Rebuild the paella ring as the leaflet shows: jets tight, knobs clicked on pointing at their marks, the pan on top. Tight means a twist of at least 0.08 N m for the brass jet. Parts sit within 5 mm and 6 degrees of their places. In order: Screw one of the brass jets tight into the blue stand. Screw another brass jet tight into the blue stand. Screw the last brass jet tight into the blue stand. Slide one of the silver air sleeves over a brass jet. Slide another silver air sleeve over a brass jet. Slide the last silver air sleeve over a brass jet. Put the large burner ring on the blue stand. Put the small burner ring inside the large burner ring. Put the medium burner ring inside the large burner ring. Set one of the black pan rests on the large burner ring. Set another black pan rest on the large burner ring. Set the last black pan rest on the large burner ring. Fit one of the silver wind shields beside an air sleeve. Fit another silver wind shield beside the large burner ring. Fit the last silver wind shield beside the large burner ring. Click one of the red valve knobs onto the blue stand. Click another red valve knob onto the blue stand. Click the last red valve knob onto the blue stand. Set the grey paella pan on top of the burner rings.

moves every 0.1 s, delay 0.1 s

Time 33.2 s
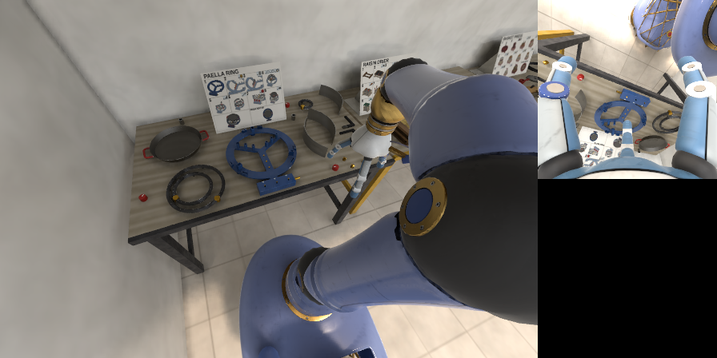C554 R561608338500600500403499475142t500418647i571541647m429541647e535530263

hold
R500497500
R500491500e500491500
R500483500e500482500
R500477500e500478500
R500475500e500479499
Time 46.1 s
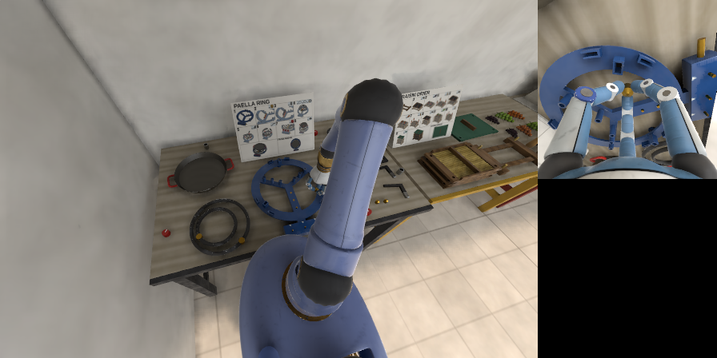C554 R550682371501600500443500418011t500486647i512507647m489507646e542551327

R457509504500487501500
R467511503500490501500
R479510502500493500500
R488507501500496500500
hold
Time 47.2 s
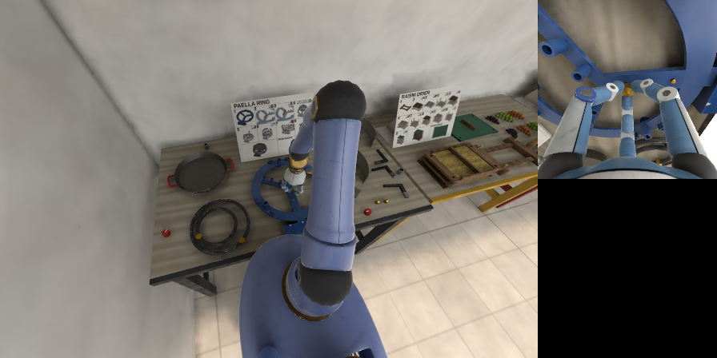C554 R527688374500600499465499406011t500486647i512507647m489507646e532555332

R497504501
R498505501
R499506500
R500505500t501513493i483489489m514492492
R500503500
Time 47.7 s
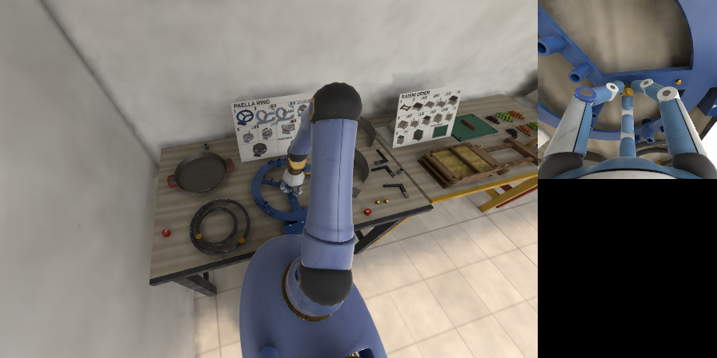C554 R526690374500600499465499406011t500487647i512507647m489507646e531557334

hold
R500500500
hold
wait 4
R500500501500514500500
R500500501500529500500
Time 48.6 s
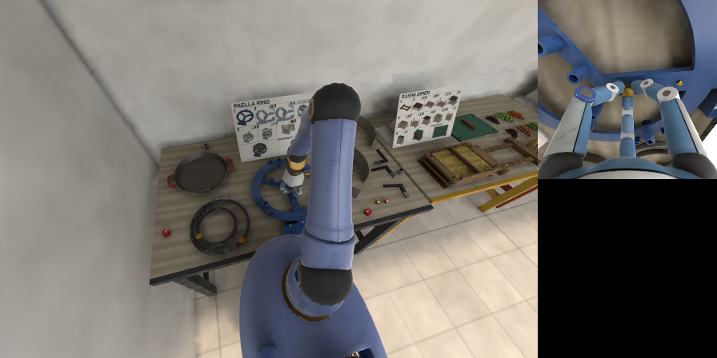C554 R526691374500600499457499410011t500487646i512507647m489507646e530557334

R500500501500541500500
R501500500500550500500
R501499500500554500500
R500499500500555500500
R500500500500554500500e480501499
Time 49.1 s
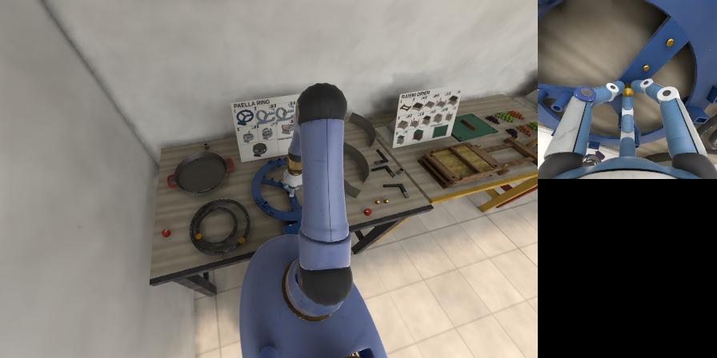C554 R526691373499600499404499471011t500487646i513507647m489507646e525557334

R500500500500554500500
R500500500500554500500
R500500500500554500500
R500500500500554500500e479504499
R500500500500554500500
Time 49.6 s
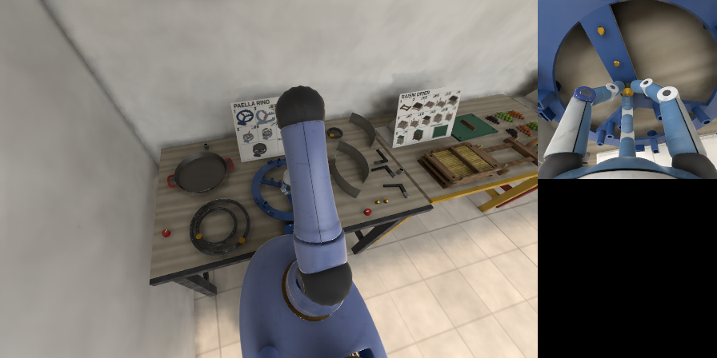C554 R525691373499600500427499568011t500487646i513507647m489507646e515558334

R500500500500554500500
R500500500500554500500
R500499501500554500500
R500499501500554500500e477509498
R500500500500554500500
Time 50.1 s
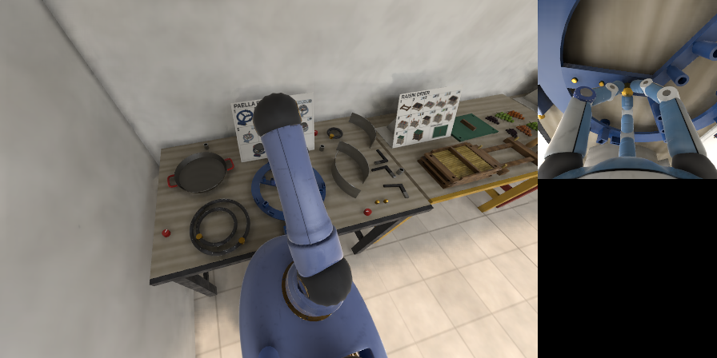C554 R525691373499600501523499597011t500486646i513506647m489506646e504561333

R499500500500554500500
R500500500500554500500
R500500501500554500500
R500500501500555500500e480512497
R500499501500554500500
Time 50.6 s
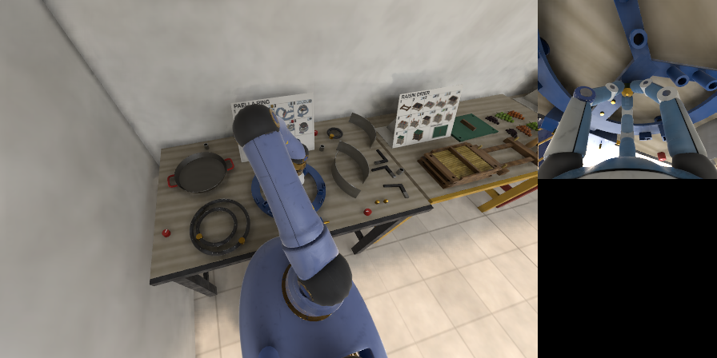C554 R525691374500600501596500530011t500486646i512506646m488506646e493567332

R500499501500554499500
R500499501500554499500t501514493m514491491
R500499501500555500500e484513498
R500499501500553500500
R501499501500544500500t501513493
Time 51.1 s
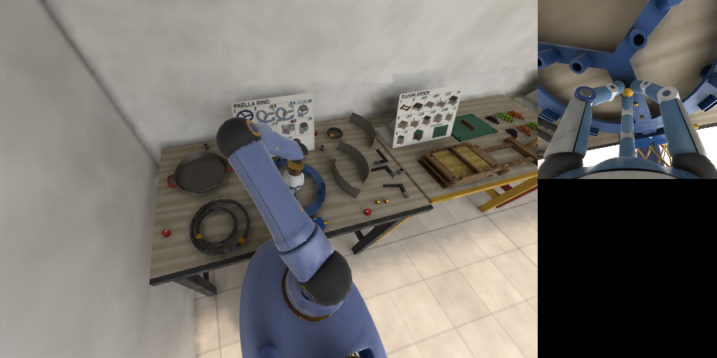C554 R526691375500600500573500432011t500487646i512507647m488507646e484574330

R501499501500534500500t501510495i487491492m511493493
R501499501500520500500t500503499i496497498m504497498
Rt500499500i501500500m499500500
Rt500498500i501500500m499500500
Rt500498500i502500500m499500500
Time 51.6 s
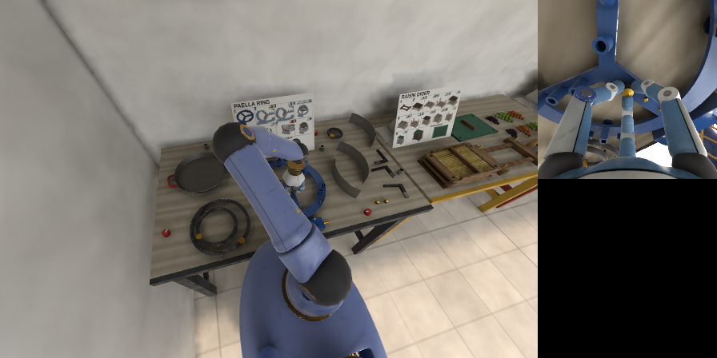C554 R526691375500600500539500408014t500486647i513508647m486508647e481576330

Rt500497500i502501500m499500500
Rt500496500i503502500m498501499
Rm497501499
Rm498501499
Ri501500500
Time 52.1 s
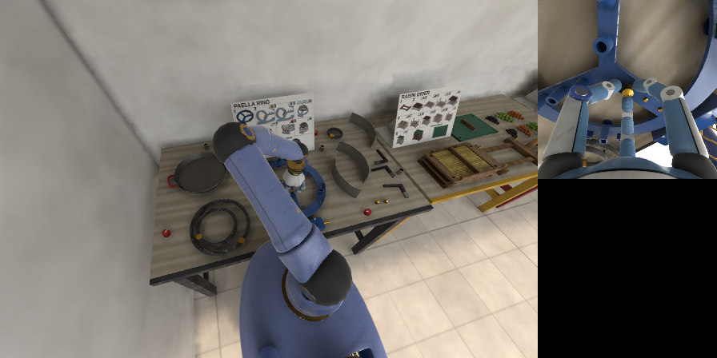C554 R526691375500600500539500408022t500481646i516510647m483509646e481576330

R500500499500498500500t500499500
R500500499500486500500
R500500500500471500500e504496500
R501500501500456500500
R500500500500447500500
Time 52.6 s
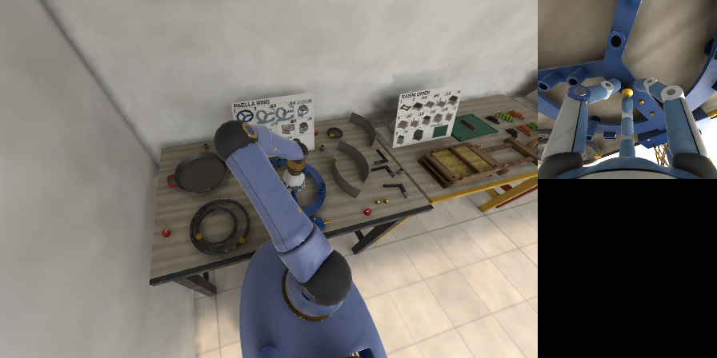C554 R526691375500600500573500432023t500480646i517510647m483510646e483574331

R500500499500443500500e512488501
R500500499500442500500
R500499500501442500500
R501499501501443500500
R500500500500443500500e516490502
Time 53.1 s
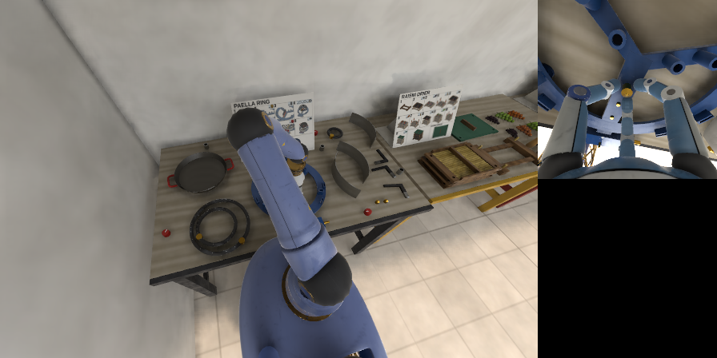C554 R525691374500600501597499524023t500480646i517510647m483510646e490568331

R500500500500443500500
R500500500500443500500
R500500500500443500500
R500499501500442500500
R500499500500442500500e518493502
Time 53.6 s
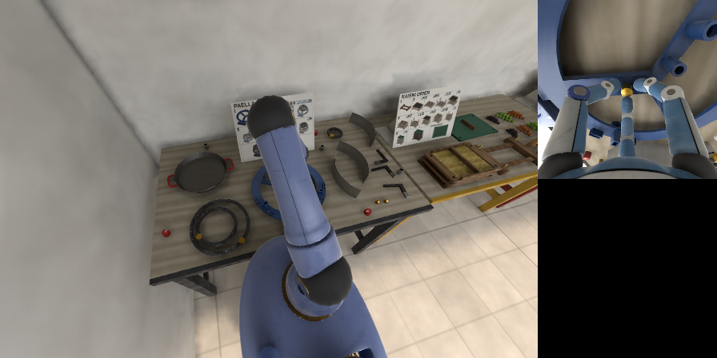C554 R525691373499600501523499597023t500480646i517510647m483510646e501562332

R500500500500443500500
R499500500500443500500
R500500500500443500500
R501500499500443499500
R500499500500443499500
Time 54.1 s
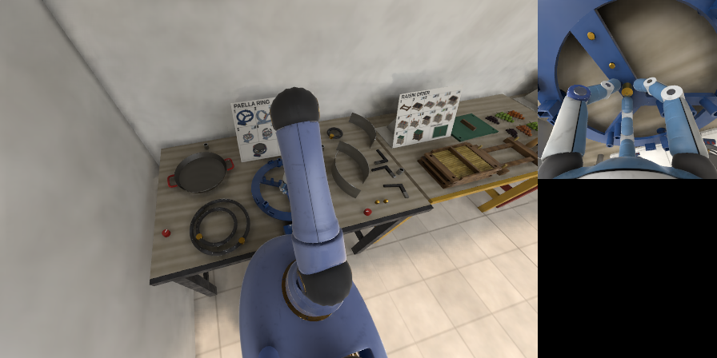C554 R526691373499600500423499563023t500480646i517510647m483510646e512559334

R499499500500443500500
R500500500500443500500e518498501
R500500500500444500500
R500500500500443500500
R501500500500443500500
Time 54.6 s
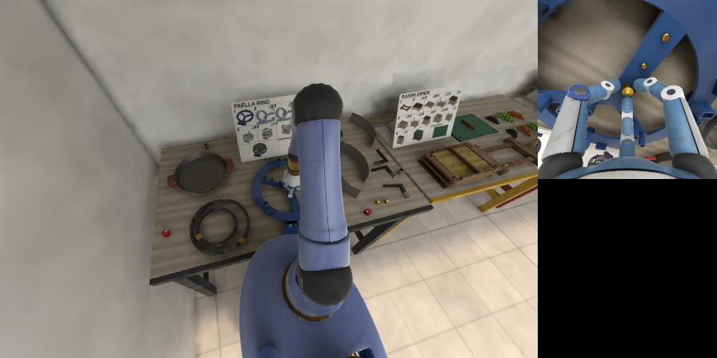C554 R526691373500600500409499460023t500480646i517510647m483510646e523557334

R500500500500443500500e516500500
R500499500500444500500t500503500i497498499m502499500
R500499499500453500500t500505500i495497499m503498500e522501500
R501500500500465500500m503498500e524502500
R500500500500480500500t500505500i496498500m504498500
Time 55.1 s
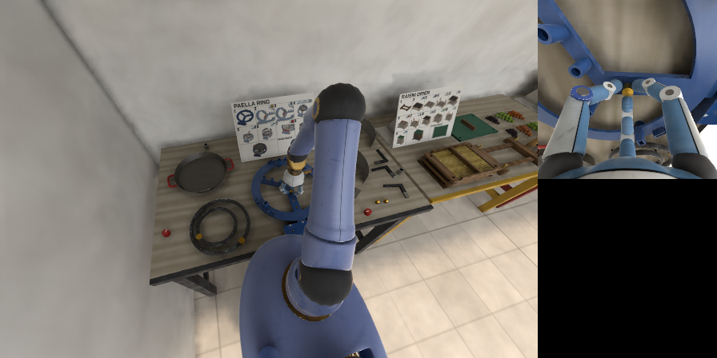C554 R526691374500600499485499401017t500484647i514508646m484509646e533557334

Rt500505500i500501500m501500500
Rt500505500i501500500m499501500
Rt500504498i493496497m505497498
R500501500500503500500t500508495i486492493m512493494
R500501499500514500500t500512492i482490489m517490490
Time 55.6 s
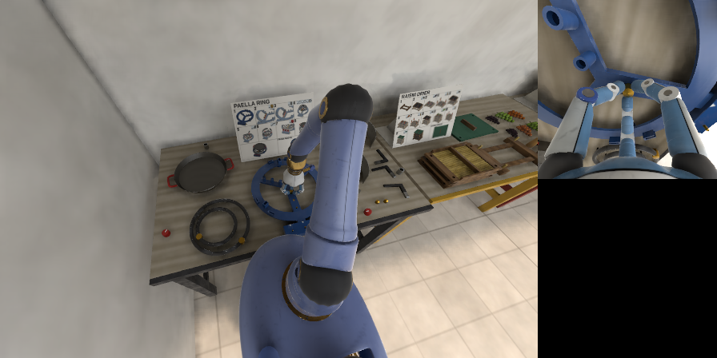C554 R526691374501600500495500400013t500487647i513507647m486508646e537558334

R500500499500528500500t500510495i486492492m513493493
R500500500500542500500t500508496i488495494m510495495
R500500500500552500500t500509495i487494493m511494494
R500500499500556500500t500510495i485493492m513493493
R500500499500556500500t500512494i483492490m514492492
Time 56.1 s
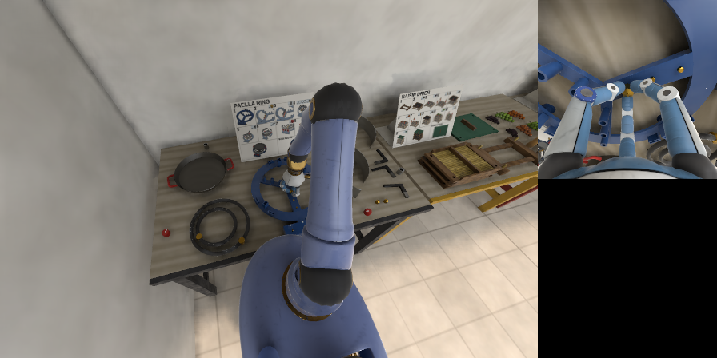C554 R527691374500600499430500428011t500487646i512506646m487507646e531557334

R500500500500555500500
R500500500500555500500
R500500500500556500500m515492492e480501500
R500500501500555500500
R499499501500555500500
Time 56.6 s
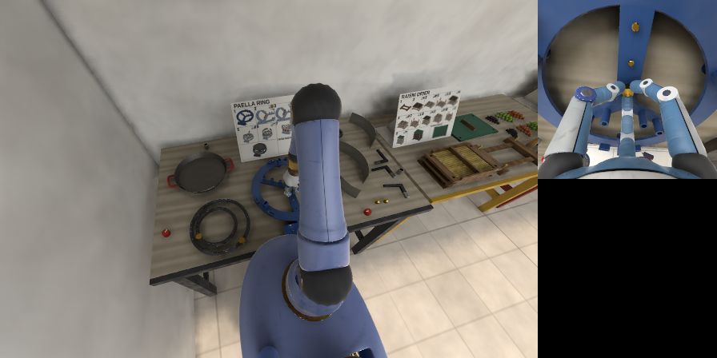C554 R526691373499600500404499527011t500488646i512506646m487507646e522557334

R499500501500555500500
R500500501500556500500e479504499
R500500501500556500500
R500500501500555500500
R500500501500555500500
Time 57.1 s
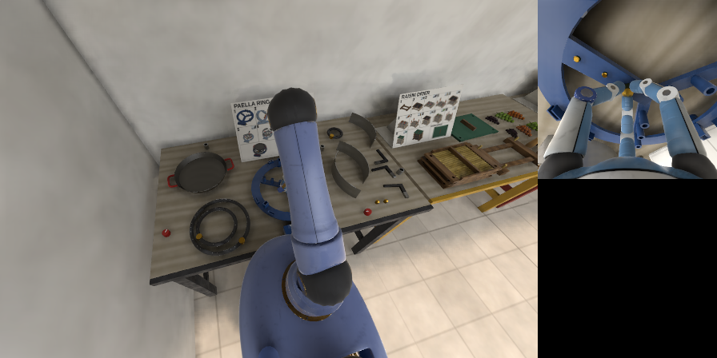C554 R525691373499600501488499599011t500487646i512505646m487507646e509560333

R500500501500556500500
R501500501500556500500i483494491e477508498
R501500501500555500500
R500500501500555500500
R501500500500555500500
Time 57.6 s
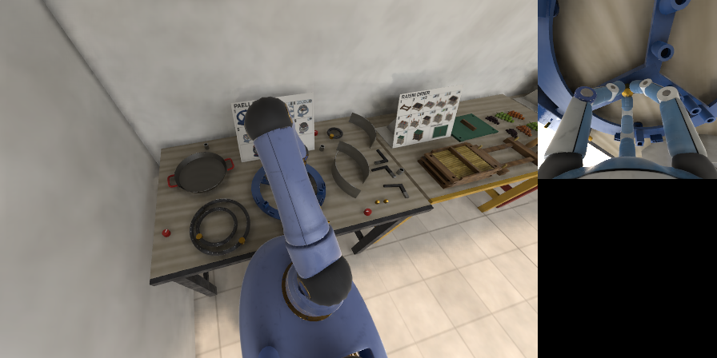C554 R525691374499600501575500566011t500487646i512506646m487507646e500563332

R501500500500556499500
R501500500500555499500e479513497
R501500500500555500500
R501500500500555500500
R501500500500554500500
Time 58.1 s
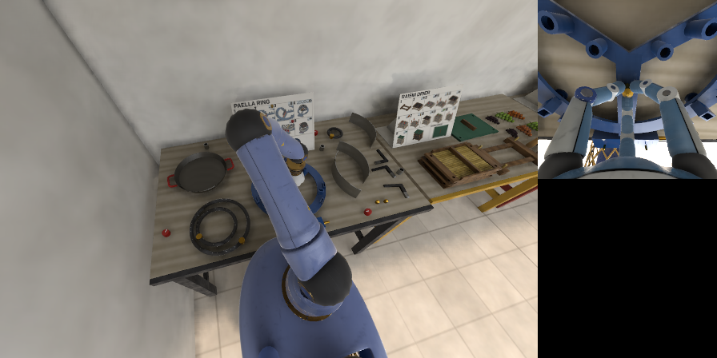C554 R525691375500600500590500456011t500487646i512506646m487507646e488570331

R501500500500546500500e486511498
R501500499500535500500t500509495i487495493m511494494
R500500499500520500500t500503498i496498498m504498498
Rt500499500i501500500m500501500
Rt500499500i501501500m499501500
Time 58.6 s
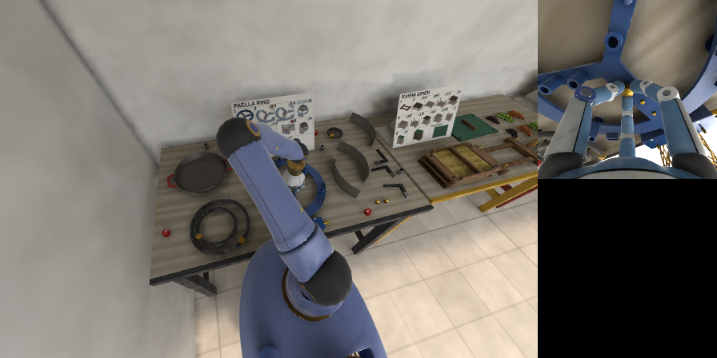C554 R526691375500600500554500416013t500486646i512506646m486508646e484574330

Rt500499500i501501500m498501500
R500500499500500500500t500498500i501502500m498501500
Rt500497500i503502500m497502500
R500500500t500497500m499501500
hold
Rt500498500i501501500
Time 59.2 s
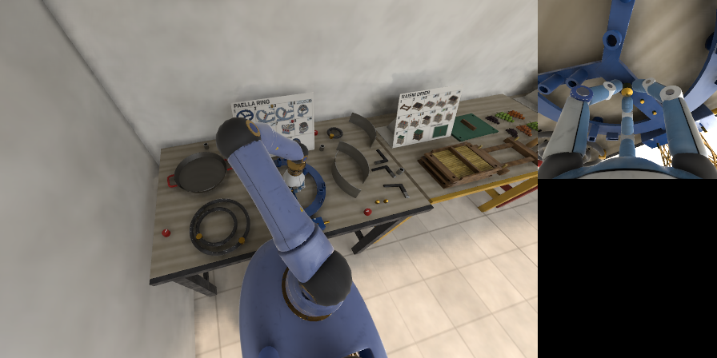C554 R526691374500600500554500416020t500482647i516508646m483510646e484573330

R500500500500498500500i501501500
R500500500500485500500m499500500
R500499500500470500500
R500499500500457500500
R500500500500447500500e512490502
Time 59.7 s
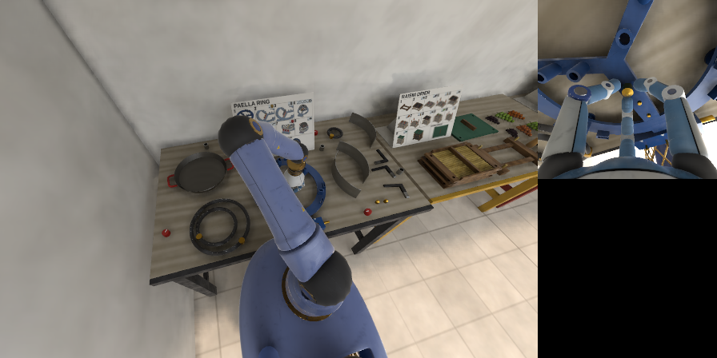C554 R526691375500600500572500431023t500480647i517509646m483510646e486572331

R501500500500444499500
R500499500500443500500
R500499500500443500500
R500499500500443500500
R500500500500443500500e518491502
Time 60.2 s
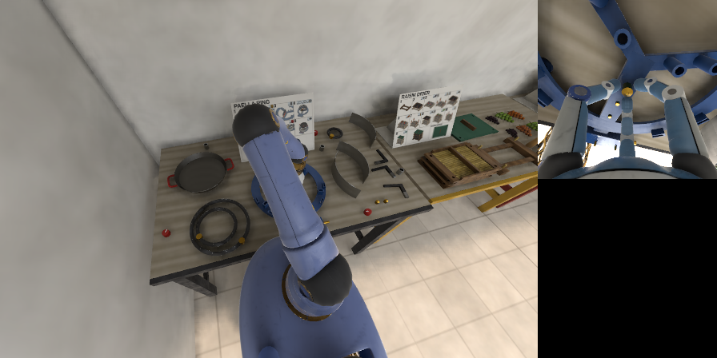C554 R525691374501600501595499530023t500480647i517509647m482510646e494566332

R501500500500443500500
R501500500500442500500
R500500500500442500500
R500499500500443500500
R499499500500443500500
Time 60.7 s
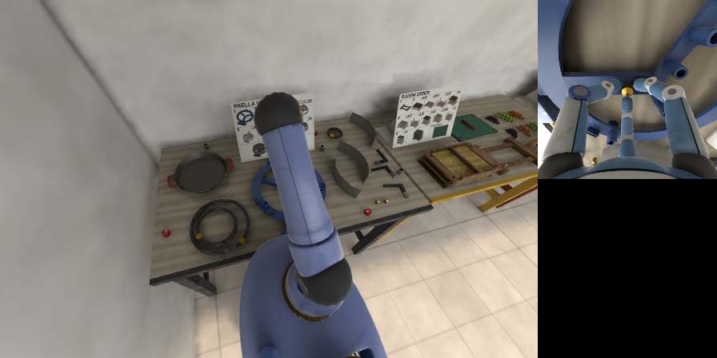C554 R525691373500600501516499599023t500480647i517509647m482510646e506561333

R500500500500443500500e518496502
R500500500500443500500
R500500500499443500500
R500500500500443500500
R500500501500444500500
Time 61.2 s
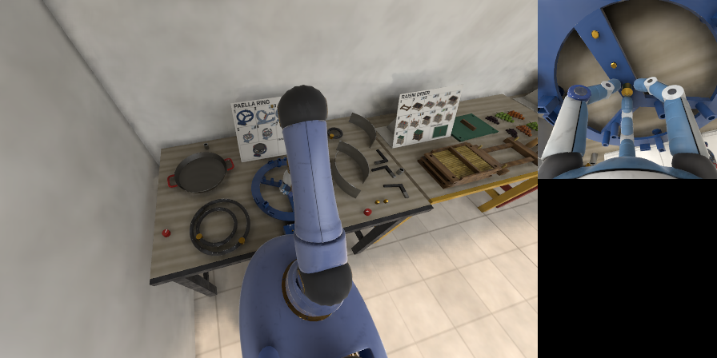C554 R526691373499600500419499558023t500480647i517509647m482510646e517558334

R500499500500444500500
R500499500500443500500
R500500499500442500500e515500500
R500500499500443500500
R500500499500444500500
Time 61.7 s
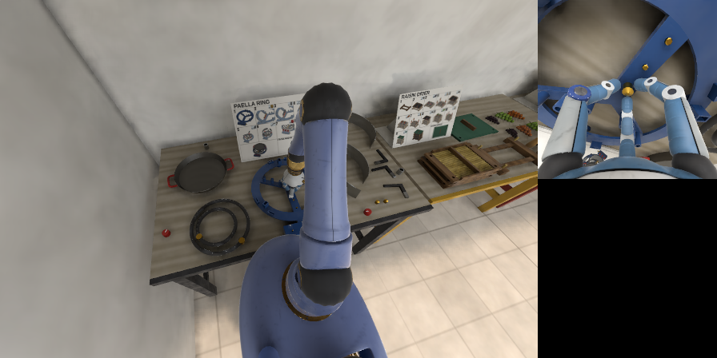C554 R526691373499600499417499444023t500480647i517509647m482510646e529557334

R500500500500443500500
R500500500500445500500t500503500i498499500m502499500
R500500500500453500500t500505500i496498500m504498500e521503500
R501500500501464500500t500505500i496498500e524504500
R501500500501481500500t500505500i495498500m504498500
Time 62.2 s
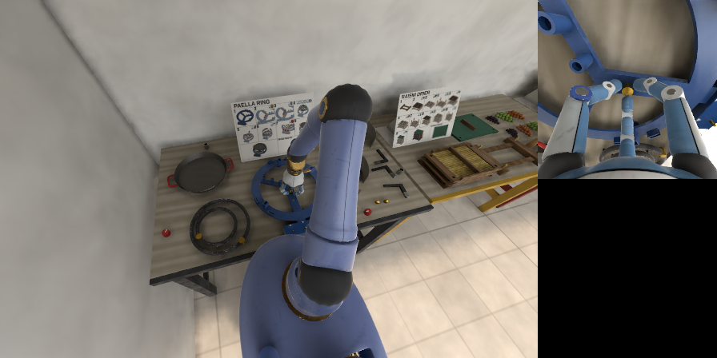C554 R526691374501600499502499400018t500484647i515508647m485508646e541558334

R500500500500494501500t500501500i495498500m504498500
Ri495498500m500501500
Rt500504498i495497497m504498498
R500501500500503500500t500510495i490494493m510494494
R500501500500515500500t500511495i489493492m512493493
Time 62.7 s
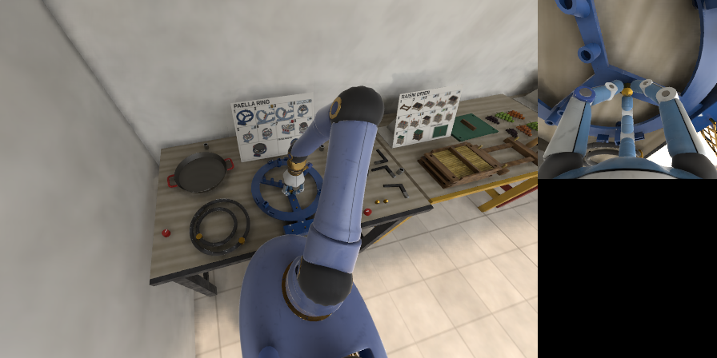C554 R526691374500600500514500401014t500485647i512507647m486508647e542559334

R500500499500529500500
R499500499500542500500i488494494m511493494
R499500500500552500500t500511495i486494493m512492493
R499499500499556500500t500513494i485493491m514491492
R500499500499556500500i483492490m514490491
